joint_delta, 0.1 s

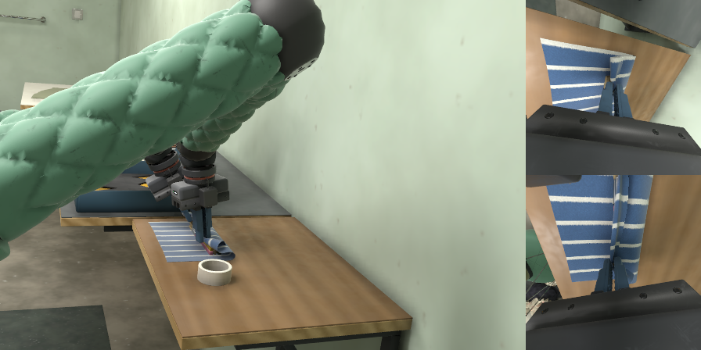R joints 122 -1 -116 100 -68 61 172, 638 269 35, 14 -1 -99, 98 15 14, 6. L joints 75 77 -69 132 69 -78 -41, 652 397 38, 49 -5 -87, 86 -9 49, 5. Torso joints 483. Camera 215 -846 476, 43 87 -24, 90 -41 11

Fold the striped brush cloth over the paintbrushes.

R501500501502501500501515 L500502500502500501501514
